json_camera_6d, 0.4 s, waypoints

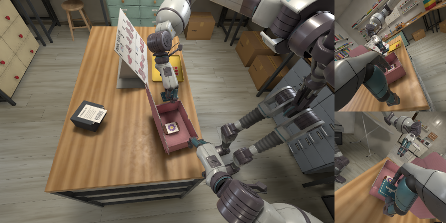R 9 -81 821, -5 57 82, 29 79 -54, 30, tips 25 24 135, 23 96 142, 9 55 79. L 127 186 639, -14 34 93, 30 91 -28, 95, tips 21 0 153, 30 -116 155, 6 -116 154. Base. Camera 1574, 6 -56 -83
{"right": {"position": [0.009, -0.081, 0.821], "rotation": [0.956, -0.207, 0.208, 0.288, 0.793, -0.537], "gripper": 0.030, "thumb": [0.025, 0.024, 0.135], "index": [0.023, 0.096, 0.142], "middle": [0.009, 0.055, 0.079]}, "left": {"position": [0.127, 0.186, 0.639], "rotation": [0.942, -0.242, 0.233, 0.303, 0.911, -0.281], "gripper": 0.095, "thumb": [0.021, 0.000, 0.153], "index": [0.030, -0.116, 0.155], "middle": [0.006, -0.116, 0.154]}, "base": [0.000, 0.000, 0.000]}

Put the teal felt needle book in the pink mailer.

{"right": {"position": [0.025, 0.009, 0.779], "rotation": [0.946, -0.234, 0.222, 0.319, 0.784, -0.533], "gripper": 0.015, "thumb": [0.025, 0.027, 0.135], "index": [0.024, 0.092, 0.141], "middle": [0.009, 0.055, 0.079]}, "left": {"position": [0.127, 0.186, 0.640], "rotation": [0.942, -0.242, 0.233, 0.304, 0.911, -0.280], "gripper": 0.095, "thumb": [0.021, -0.001, 0.153], "index": [0.030, -0.116, 0.154], "middle": [0.006, -0.116, 0.154]}, "base": [0.000, 0.000, 0.000]}
